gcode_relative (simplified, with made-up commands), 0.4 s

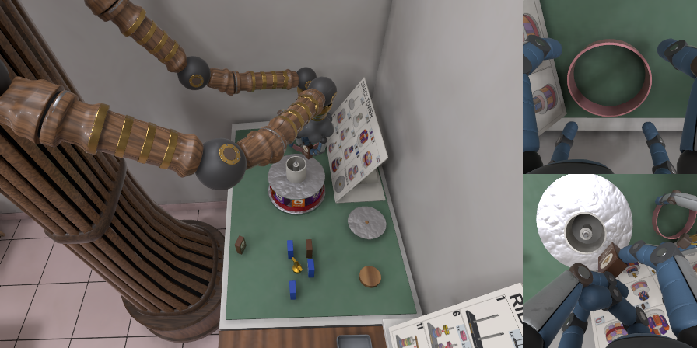R 679 126 260, -10 17 -98, 86 51 0, 0, tips 0 19 149, 32 -1 180, 0 -23 113, -23 1 182. L 684 376 72, 0 0 -100, -70 -72 0, 162, tips 0 91 179, 91 0 179, 0 -91 179, -91 0 179. Base. Camera 602 -698 1195, -8 60 -79, 100 0 -9

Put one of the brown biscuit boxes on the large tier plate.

T1 G91 G1 X0.9 Y-4.5 Z-44.5 A0.8 B0.1 C-1.9 S0.0
